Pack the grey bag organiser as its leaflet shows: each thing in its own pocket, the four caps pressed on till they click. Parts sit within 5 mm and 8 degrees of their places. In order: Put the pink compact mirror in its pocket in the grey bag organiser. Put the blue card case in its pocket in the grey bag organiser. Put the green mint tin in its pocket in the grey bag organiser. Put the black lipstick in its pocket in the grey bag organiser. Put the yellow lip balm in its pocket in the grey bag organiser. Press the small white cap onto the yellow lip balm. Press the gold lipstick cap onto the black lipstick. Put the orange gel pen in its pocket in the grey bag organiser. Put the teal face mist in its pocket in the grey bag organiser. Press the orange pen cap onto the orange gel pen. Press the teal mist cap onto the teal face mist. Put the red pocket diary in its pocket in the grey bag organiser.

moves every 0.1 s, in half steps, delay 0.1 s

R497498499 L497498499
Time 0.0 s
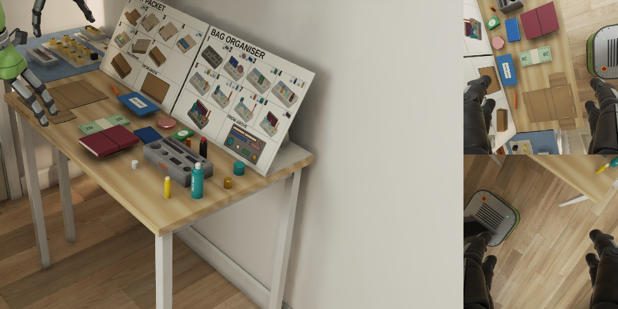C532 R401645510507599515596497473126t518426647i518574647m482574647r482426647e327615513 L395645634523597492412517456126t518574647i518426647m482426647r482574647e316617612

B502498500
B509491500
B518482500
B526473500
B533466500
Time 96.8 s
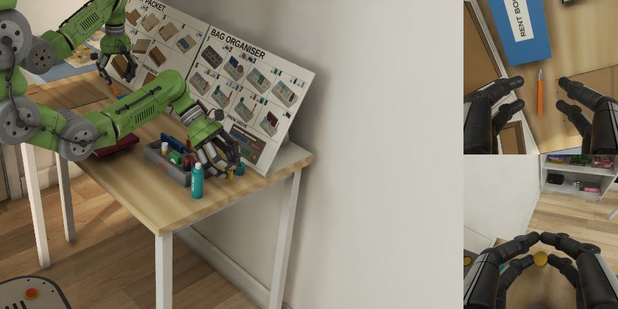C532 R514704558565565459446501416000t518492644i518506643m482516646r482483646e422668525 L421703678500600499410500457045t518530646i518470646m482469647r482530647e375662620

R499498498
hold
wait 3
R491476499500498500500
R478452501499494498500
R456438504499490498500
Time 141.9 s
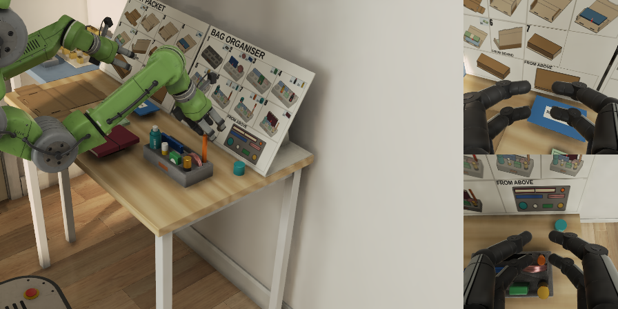C532 R499687575540584536567500426022t518481647i518519647m482519647r482481646e416665511 L430681663546557568583500444023t518520631i518480631m482480631r482520631e338661578

R522474506500522496500i500507500m500507500
R520490507499530494500
R518500506499536494500
R518504506501538493500
R517508504501538493500
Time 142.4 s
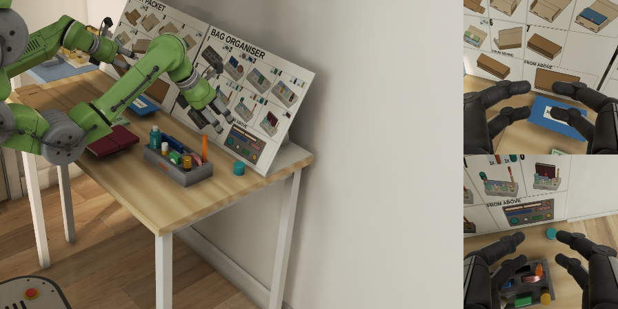C532 R504682576550582527550498414040t518472647i518528647m482528647r482472646e419663515 L430682663546557568583500444023t518520631i518480631m482480631r482520631e338661578

R517510504501536491500
R517510504501536491500
R517512504501536493500
R517514504501536493500
R517516504501536493500
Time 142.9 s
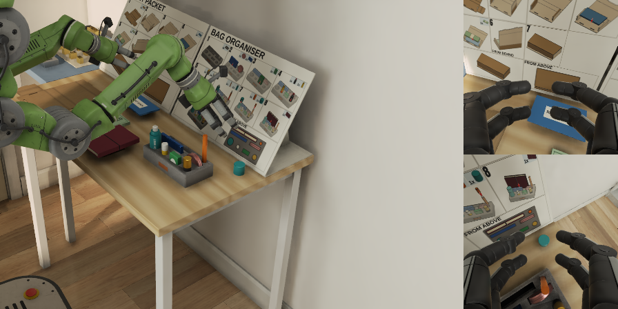C532 R509684577561579509519496402041t518472647i518529647m482528647r482472646e420664521 L430681663546557568583500444023t518520631i518480631m482480631r482520631e338661578

R517516504501536493500
R514518503499536494500
R514520503499536494500
R514522503501538493500
R514524503501538493500
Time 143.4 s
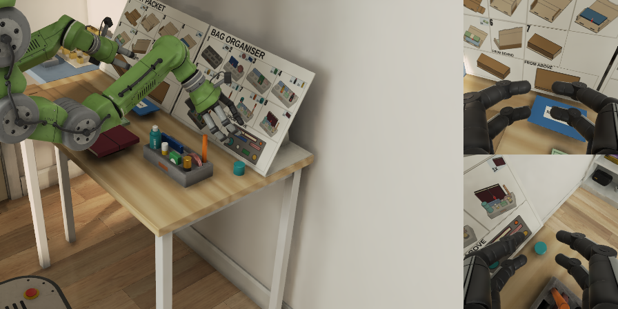C532 R514689577565575488486496401041t518472647i518529647m482528647r482472646e424662529 L430681663546557568583500444023t518520631i518480631m482480631r482520631e338661578

R513524501501536493500
R512528502501534493500
R511530500501534493500e513494520 Le500482500
R508528499500528496500
R506524498499520498500
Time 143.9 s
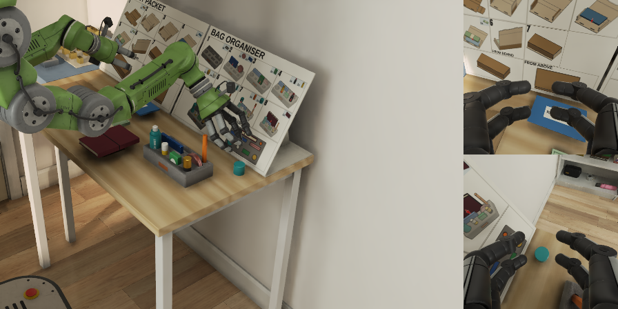C532 R518697577562571468454500411041t518472647i518529647m482528647r482472646e430659538 L430682663546557568583500444023t518520631i518480631m482480631r482520631e338659578

R501514497
R498506496502502499500
hold
R499498498
R499502498
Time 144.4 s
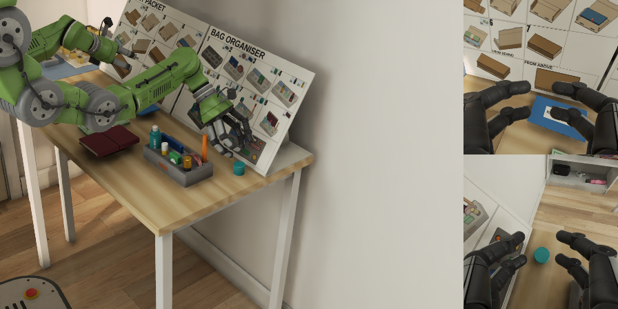C532 R518700577560570462446500416041t518472647i518529647m482528647r482472646e432658541 L430681663546557568583500444023t518520631i518480631m482480631r482520631e338658577

R505518496
R508536492
R509542490
R509538492
R508530492500498500500
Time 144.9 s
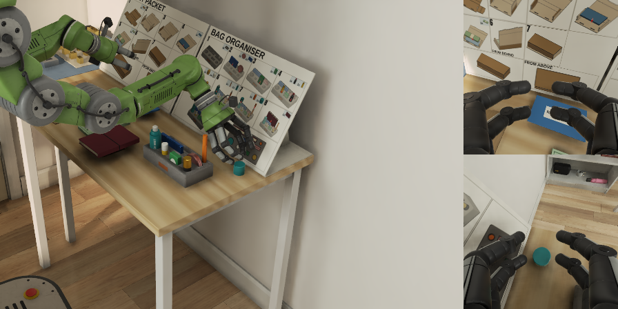C532 R520706576560570462446500416041t518472647i518529647m482528647r482472646e433659540 L430682663546557568583500444023t518520631i518480631m482480631r482520631e338658577

R504522494t500503500i500497500m500497500r500502500
R501512497t500508500i500492500m500491500r500508500
R501506497t500512500i500488500m500488500r500511500
Rt500502500i500497500m500497500r500502500
R499500498t500503499i500494498m500493498r500506498
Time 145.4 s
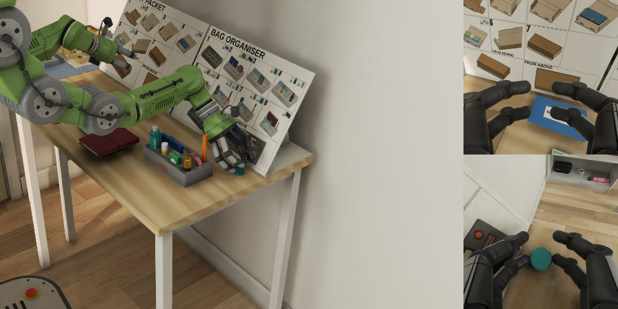C532 R521712575560570462447500415026t518479647i518522647m482522647r482477647e434659540 L430681663546557568583500444023t518520631i518480631m482480631r482520631e338658577

Rt500505497i500491496m500488495r500511496
Rt500507497i500490496m500487495r500513496
hold
Ri500497499
hold
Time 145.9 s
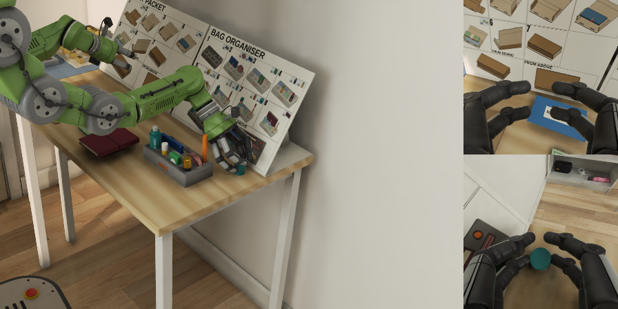C532 R522712575560570462447500415008t518486644i518511643m482520646r482478646e434659540 L430682663546557568583500444023t518520631i518480631m482480631r482520631e338658577

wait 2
R499498498
R499490498
R499476498
R499458498
R499450498
R497464499
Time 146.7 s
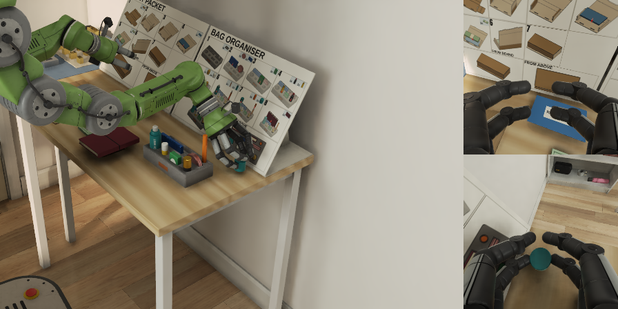C532 R522708575560570462447500415007t518487643i518510642m482520646r482478646e433659540 L430682663546557568583500444023t518520631i518480631m482480631r482520631e338658577

hold
R499498498
hold
hold
hold
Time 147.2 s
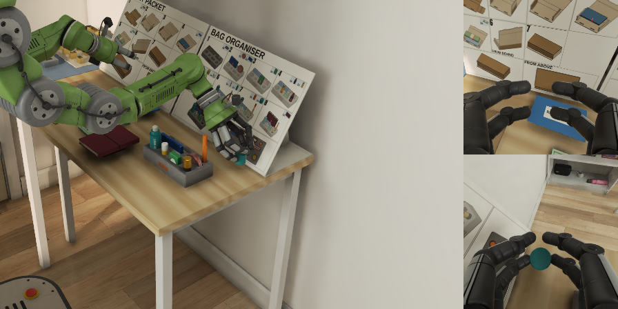C532 R522703575560570462447500415007t518487643i518510642m482520646r482478646e433658540 L430682663546557568583500444023t518520631i518480631m482480631r482520631e338658577

hold
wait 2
R507496521500498500500
R510492544500496500500
R482478554500490500500
R442466549501482502500
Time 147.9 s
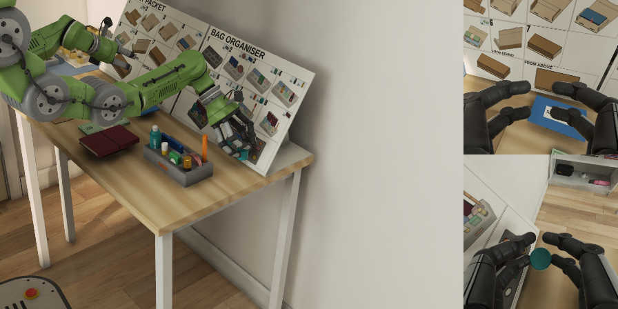C532 R523702581561570463449500414007t518487643i518510642m482520646r482478646e435655543 L430681663546557568583500444023t518520631i518480631m482480631r482520631e338658577

R415460534501478502500
R404460519500476500500
R402464509500472500500
R404468504500468500500
R411472501500464500500
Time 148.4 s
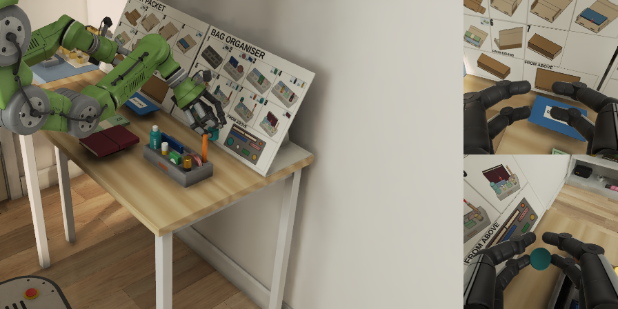C532 R500693589567571479469500405007t518487643i518510642m482520646r482478646e422661538 L430681663546557568583500444023t518520631i518480631m482480631r482520631e338658577

R417474499498464501500
R422476496498464501500
R429480496498464501500
R435482495500464500500
R439486495500464500500
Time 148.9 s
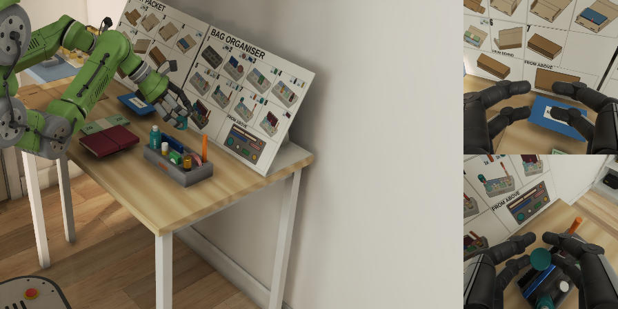C532 R480687590571571501502500400007t518487643i518510642m482520646r482478646e409667523 L430681663546557568583500444023t518520631i518480631m482480631r482520631e338658577

R446488495500464500500
R452492494498464501500
R457494497498464501500
R463498496500466500500
R474502496500472500500
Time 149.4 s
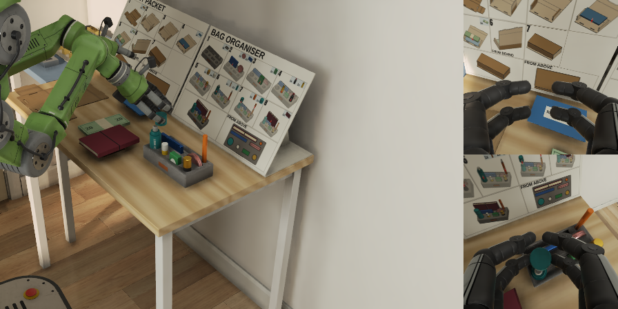C532 R467684590567571523534499406007t518487643i518510642m482520646r482478646e402670509 L430682663546557568583500444023t518520631i518480631m482480631r482520631e338658578

R483506496501478502500
hold
hold
hold
hold
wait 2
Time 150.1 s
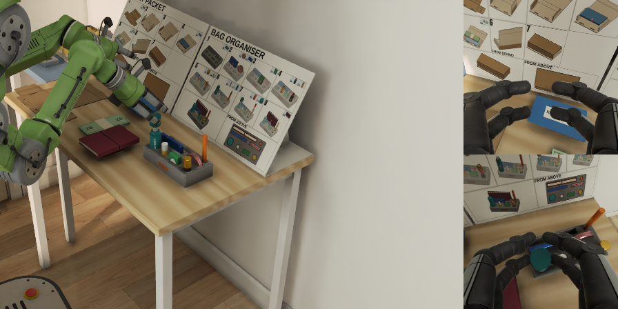C532 R464685589563571532546500411007t518487643i518510642m482520646r482478646e400671503 L430681663546557568583500444023t518520631i518480631m482480631r482520631e338658577

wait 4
R497502499
R498504501501500497500
R498512501
R499518498
R499526498
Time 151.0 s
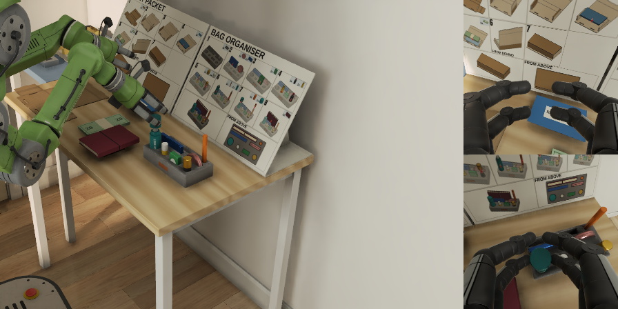C532 R464687590563570532546499411007t518487643i518510642m482520646r482478646e400671503 L430681663546557568583500444023t518520631i518480631m482480631r482520631e338658577

R499526498
R497518499
hold
hold
hold
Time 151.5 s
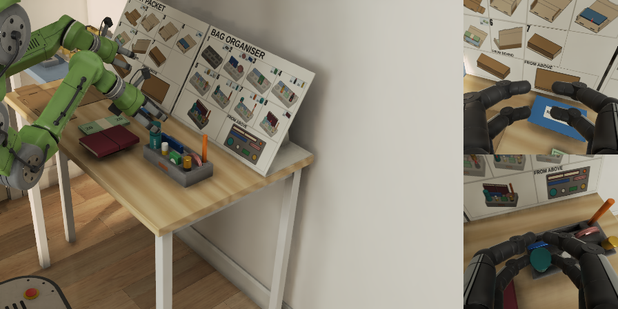C532 R464692590563570532546499411007t518487643i518510642m482520646r482478646e399672501 L430681663546557568583500444023t518520631i518480631m482480631r482520631e338658577

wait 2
R499500498t500506498i500491497m500479492r500521492
Rt500515493i500480489m500468484r500533484
R499502498t500515493i500480489m500466482r500535483
R499506498t500509495i500487492m500468483r500532484
R499510498t500507497i500490495m500470486r500529487
R499514498t500506497i500492496m500472487r500527488
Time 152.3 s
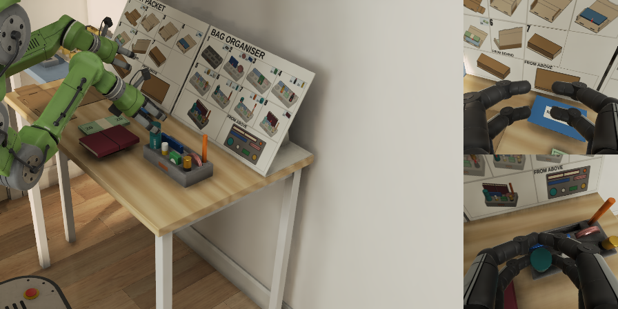C532 R464692590563570532546500411000t518492642i518503640m482520646r482480645e399672501 L430681663546557568583500444023t518520631i518480631m482480631r482520631e338658577

R499518498t500505497i500493496m500473488r500526489
R499518498t500504498i500494497m500474489r500525490
Rm500475489r500524490
R499508498t500504498i500495497
R499500498
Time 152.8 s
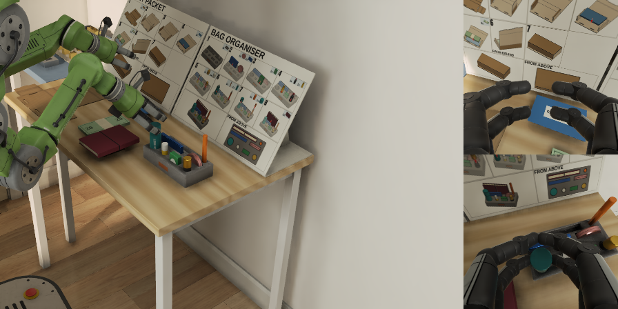C532 R464693590564570533546500411000t518492642i518503640m482520646r482480645e399673501 L430681663546557568583500444023t518520631i518480631m482480631r482520631e338658577

R499490498
R499484498m500475489
R499484498
Ri500495498m500475490
hold
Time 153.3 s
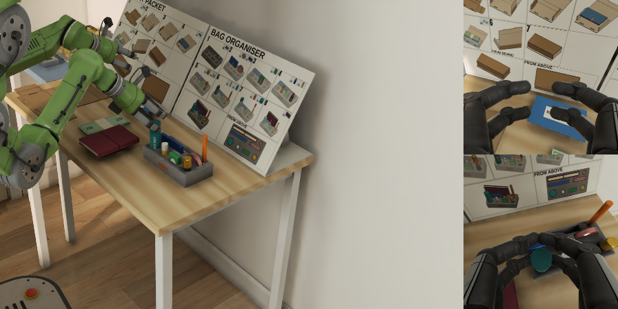C532 R464690590563570532546500411000t518492642i518504640m482520646r482480645e399672501 L430682663546557568583500444023t518520631i518480631m482480631r482520631e338658578

hold
R500504500m500475489r500523490
R500510500t500503499m500476490r500522491
R499510498t500498500i500501500m500483493r500516494
Rt500488503i500514504m500496498r500503499
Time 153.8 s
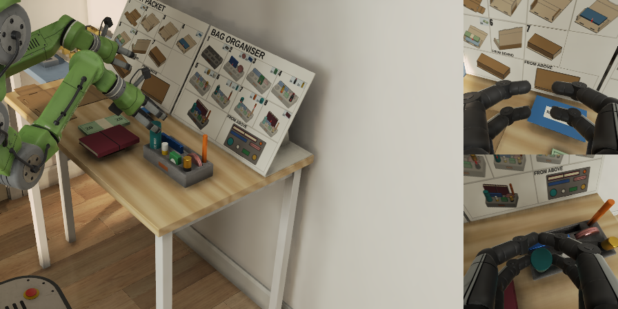C532 R464692590563570532546499411000t518491642i518504640m482520646r482480645e399672501 L430682663546557568583500444023t518520631i518480631m482480631r482520631e338658577

Rt500482504i500522506m500506500r500494501
Rt500485504i500521506m500507501r500492502
Rm500507501r500493501
R499500498m500503501
Rt500499500m500501500r500499500
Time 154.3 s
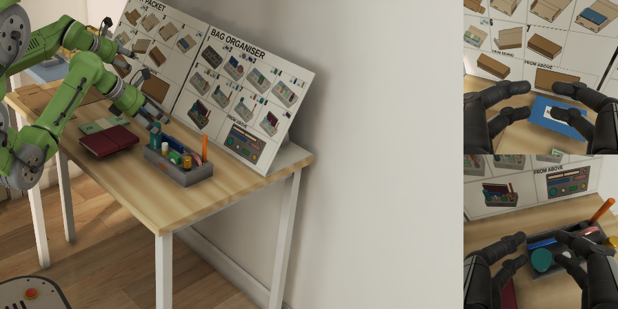C532 R464692590563570532546499411037t518473647i518526647m482528647r482472647e399672501 L430681663546557568583500444023t518520631i518480631m482480631r482520631e338658577

hold
Rm500499500r500501500
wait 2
Lt500502502i500497502m500498502r500502502
Lt500512510i500486511m500487511r500513511
Lt500530517i500467517m500467517r500532517
Lt500542514i500459514m500459514r500541514
Lt500536505i500465505m500464505r500535505
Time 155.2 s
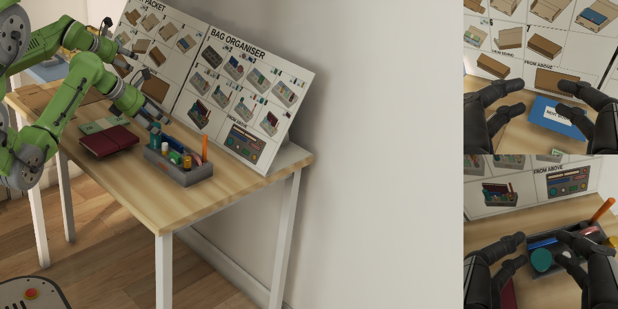C532 R464692590563570532546499411039t518473646i518527647m482527647r482472647e399672501 L430681663546557568583500444052t518534642i518465642m482466642r482534643e338658577

Lt500524499i500476499m500476499r500524499
Lr500512498
Lt500505499
hold
R497488499 L499496494497502503500t500493500i500506500m500506500r500495500
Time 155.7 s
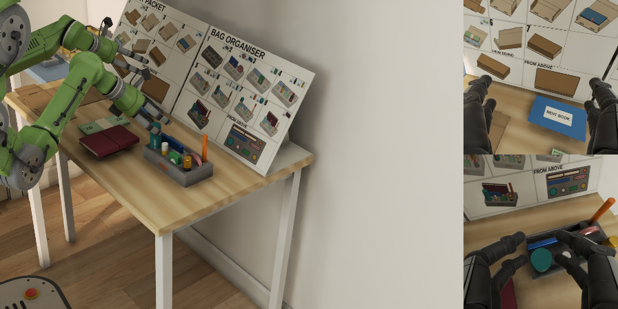C532 R464692590563570532546499411039t518473646i518527647m482527647r482472647e399672501 L430681663546557568583500444126t518574647i518426647m482426647r482573647e338658577

R497470499 L497492484491502508500t500488500i500511500m500511500r500489500
R502462499502504506500i500498500m500498500r500501500 L496492465482504514500t500495501i500505501m500504501r500496501e509496507
R508466499504512514500t500506499i500491498m500491498r500509498 L495496441477506518500t500489502i500518503m500518503r500482503e510502509
R516472497504520520500t500502500i500497500m500497500r500502500e509494522 L492502421475508522500t500501499i500502499m500502499r500499499e508504508
R523472497504524524500t500504499i500494498m500494498r500506498e511494521 L491508408473508523500t500501498r500501498e507502506
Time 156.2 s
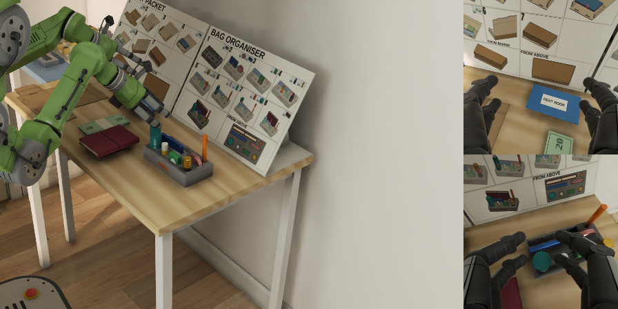C532 R465686590561573531542503409035t518474646i518525647m482525647r482475646e400671504 L429681656542568561581501442111t518564648i518437649m482436648r482563649e339658579

R527472497503526527500t500500501i500502501m500502501r500499501 L489514403473506523500t500502498i500495497m500495497r500504497
R530466498502526530500e523484538 L490516400473506523500t500492501i500512501m500512501r500489501e504496505
R533466497503526527500m500503501e522486530 L488520401475508522500t500498500i500500499m500500499r500500499e507500506
R535464496503528527500i500501500 L490520400475508522500i500497500m500497500
R536464498504528529500e530474535 L487522399475506522500e509498505
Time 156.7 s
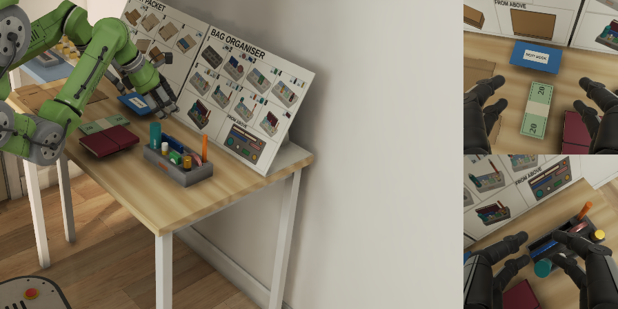C532 R472679588549584522520514403031t518476647i518524647m482523647r482476647e408665516 L426685631530586541577503436098t518559647i518445648m482445647r482556648e340658579

R535464496504526529500 L488524401475506522500
R537466495503526527500 L489526403474506520500r500501500e515502504
R539464494505526526500 L489528403474506520500
R537468495505526526500 L490532404473506523500
R537466495505526526500 L490534411471508523500
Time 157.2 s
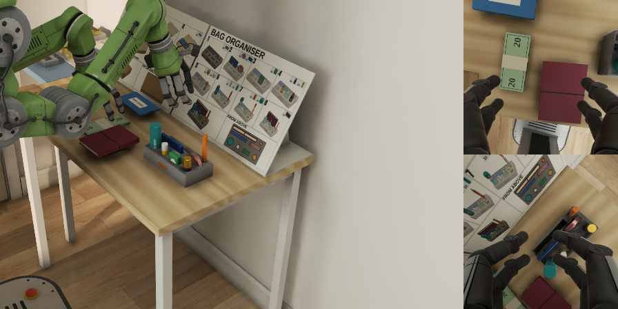C532 R481671588531594516491519402032t518476647i518524647m482524647r482476647e421654527 L423692605515597520573503432108t518561647i518438647m482438647r482562646e342657580

R537468495505526526500 L492534430474508520500
R536470493505526526500 L494528455480506515500
R536472493507526525500 L496520476487502510500
R534472494507526525500
R532474493505526526500
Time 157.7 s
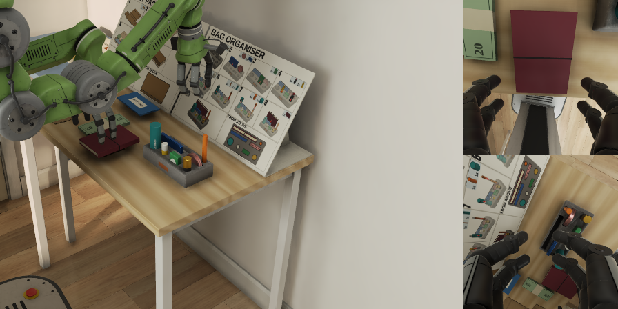C532 R491663586511598515464518408032t518476647i518524647m482524647r482476647e434640532 L421700589500600501569501428108t518562647i518438647m482438647r482562646e346656581

R530476494505524526500
R530478494507526525500
R528480495507526525500
R525486493505526526500
R521490493505526526500
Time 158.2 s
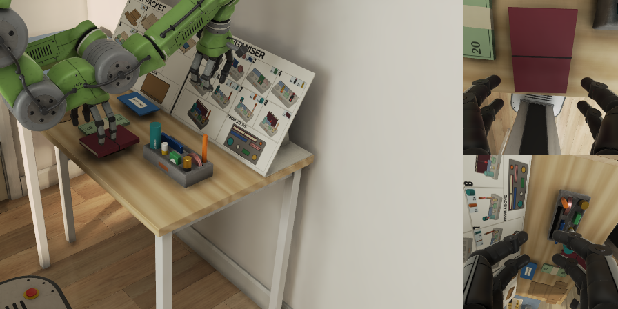C532 R498658585491598519440510420032t518476647i518524647m482524647r482476647e446628533 L421700589500600500569500428108t518562647i518438647m482438647r482562646e347656581

R515496494505524522500
R508502494504518515500
R503504497502510510500
hold
R497500499501502502500
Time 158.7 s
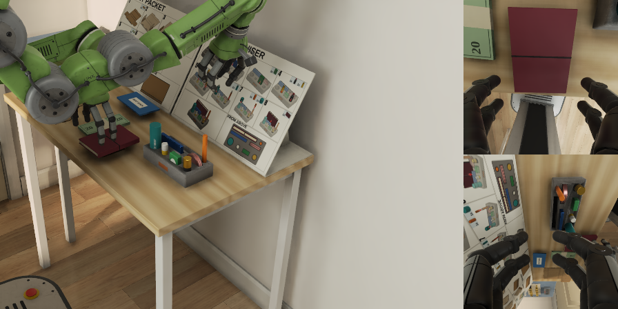C532 R502657584478594525426500433032t518476647i518524647m482524647r482476647e453623532 L421700589500600500569500428108t518562647i518438647m482438647r482562646e346656581

hold
hold
L500518500
L501534502
L501542502
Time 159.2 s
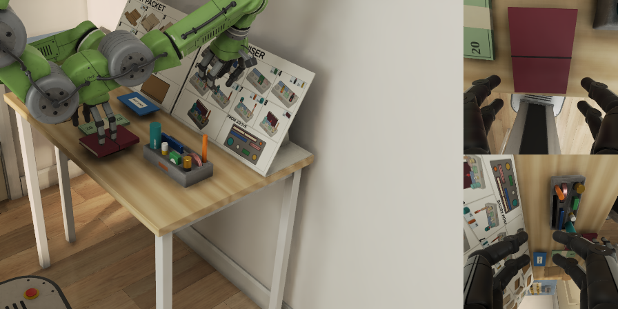C532 R502657584477594525426500433032t518476647i518524647m482524647r482476647e453623531 L421701589500600500569500428108t518562647i518438647m482438647r482562646e347657581

L500536500
L497530499
L497520499t500497500i500501500m500502500r500497500
L497512499t500491500i500507500m500507500r500491500
L498506501t500488500i500511500m500511500r500488500
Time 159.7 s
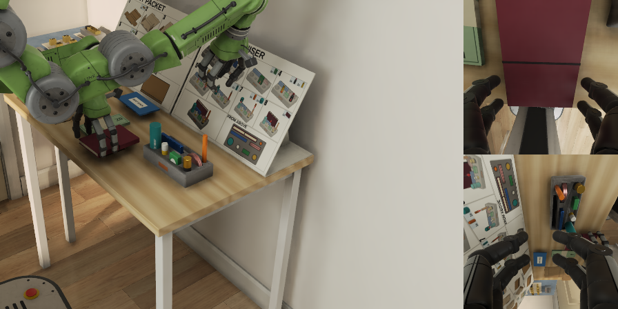C532 R502657584477594525426500433032t518476647i518524647m482524647r482476647e453623531 L421710589499600500569501428107t518561647i518438647m482438647r482562646e346661581

Li500511500m500511500r500495500
Lt500505500i500499500m500501500
Lt500495501i500512501m500513501r500485501
Lt500484501i500526500m500527500r500470499
Lt500476500i500538497m500538497r500460496
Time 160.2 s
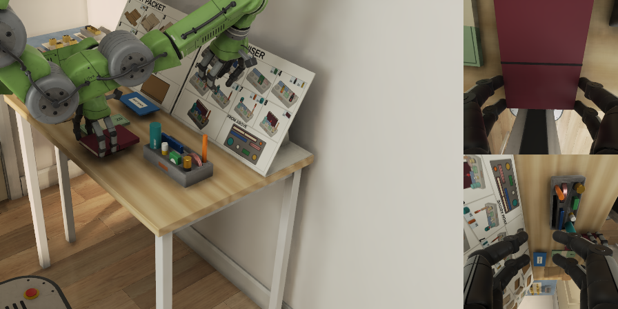C532 R502657584477594525426500433032t518476647i518524647m482524647r482476647e453623531 L421711589500600500569500428094t518555647i518445647m482445647r482555646e346661581

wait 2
L497498499
L497490499
L499478498
L499460498
L499450498
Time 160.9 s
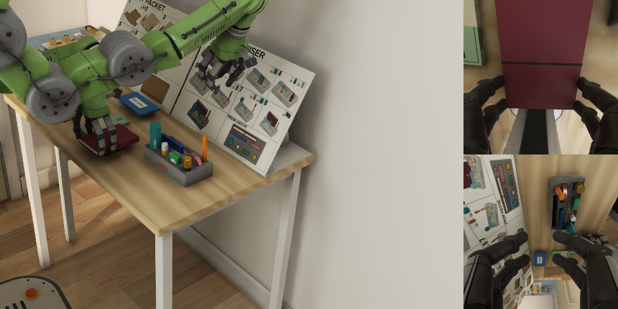C532 R502657584477594525426500433032t518476647i518524647m482524647r482476647e453623531 L421709589500600500569500428092t518554647i518446647m482446647r482554647e346661581

L497462499
hold
hold
hold
L500498500
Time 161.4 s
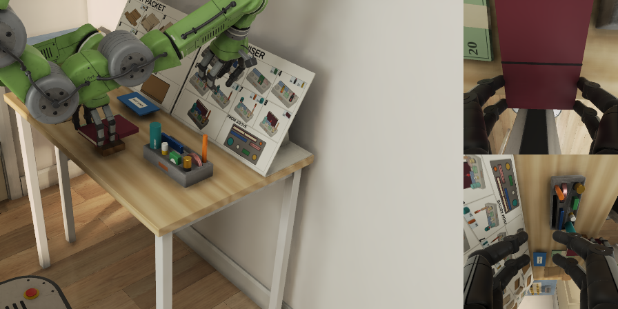C532 R502657584477594525426500433032t518476647i518524647m482524647r482476647e453623531 L421703589500600500569500428092t518554647i518446647m482446647r482554647e346657581

hold
L500492500504504498500
L502484499513510499500
L506476499521514498500
L511472500528520499500
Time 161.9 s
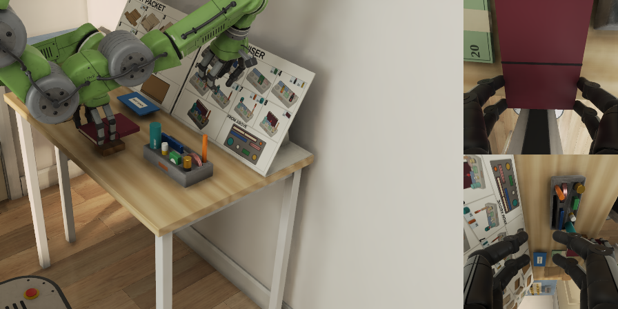C532 R502657584477594525426500433032t518476647i518524647m482524647r482476647e453623531 L422701589500600504567503426092t518554647i518446647m482446647r482554647e347657581

L514472503532522499500e514498496
Re497484499 L518474506532524499500e510508498
L518474507532524497500
L521472508532524497500
L519476509532524499500e510504493
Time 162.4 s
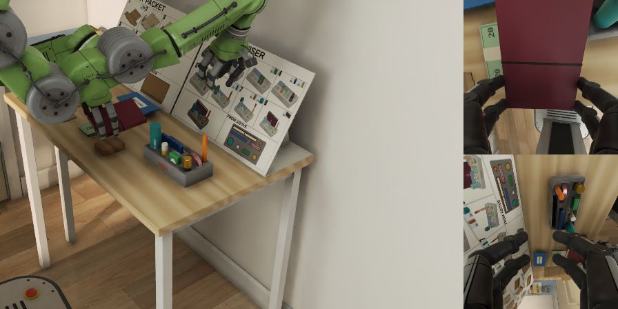C532 R502657584477594525426499433032t518476647i518524647m482524647r482476647e453621531 L426694591505595530552523418092t518554647i518446647m482446647r482554647e349655580

L522474510533522497500
L524476511533522497500
L524478511534524498500
L523480514532524499500
L523480514532524497500
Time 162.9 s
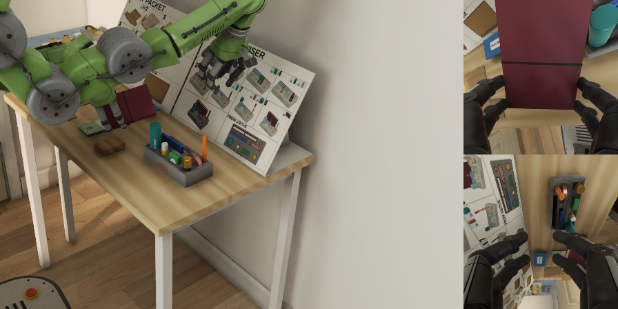C532 R502657584477594525426500433032t518476647i518524647m482524647r482476647e453621531 L433688595514583555535547419092t518554647i518446647m482446647r482554647e351656579

L524480516532524497500
L526480515533524497500
L524482516533524497500
L524482516533524497500
L525484518532524497500
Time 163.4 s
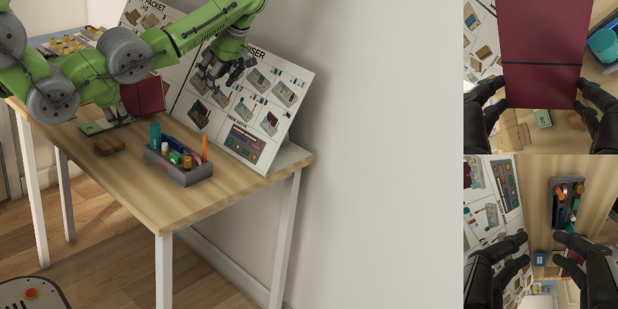C532 R502657584477594525426500433032t518476647i518524647m482524647r482476647e453622531 L440683600529564571519569431092t518554647i518446647m482446647r482554647e350658578

L526484519532524497500
L526484519533524497500
L524486520533524497500
L525486522533524497500
L525486522532524497500
